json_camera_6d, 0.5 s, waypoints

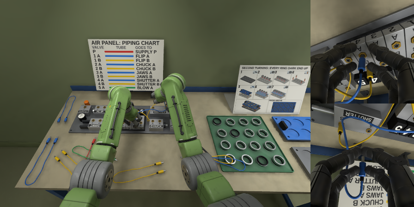R 24 -28 822, -18 16 97, -95 22 -22, 0, tips 19 -7 146, 18 5 146, -18 11 146, -18 -12 147. L -122 101 829, 9 53 84, -91 -30 29, 17, tips 18 17 147, 18 -16 147, -18 -17 147, -18 17 147. Base. Head 0 46. Camera 744, 0 -70 -72
{"right": {"position": [0.024, -0.028, 0.822], "rotation": [0.251, 0.961, -0.114, -0.950, 0.223, -0.218], "gripper": 0.000, "thumb": [0.019, -0.007, 0.146], "index": [0.018, 0.005, 0.146], "middle": [-0.018, 0.011, 0.146], "ring": [-0.018, -0.012, 0.147]}, "left": {"position": [-0.122, 0.101, 0.829], "rotation": [-0.410, 0.793, -0.451, -0.907, -0.303, 0.292], "gripper": 0.017, "thumb": [0.018, 0.017, 0.147], "index": [0.018, -0.016, 0.147], "middle": [-0.018, -0.017, 0.147], "ring": [-0.018, 0.017, 0.147]}, "base": [0.000, 0.000, 0.000], "head": [0.000, 0.798]}

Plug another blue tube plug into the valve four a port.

{"right": {"position": [0.024, -0.028, 0.822], "rotation": [0.252, 0.961, -0.114, -0.950, 0.223, -0.217], "gripper": 0.000, "thumb": [0.019, -0.005, 0.145], "index": [0.018, 0.001, 0.144], "middle": [-0.018, 0.006, 0.145], "ring": [-0.018, -0.006, 0.145]}, "left": {"position": [-0.120, 0.101, 0.831], "rotation": [-0.410, 0.793, -0.451, -0.907, -0.303, 0.291], "gripper": 0.000, "thumb": [0.018, 0.007, 0.147], "index": [0.018, -0.007, 0.147], "middle": [-0.018, -0.012, 0.146], "ring": [-0.018, 0.013, 0.146]}, "base": [0.000, 0.000, 0.000], "head": [0.000, 0.798]}
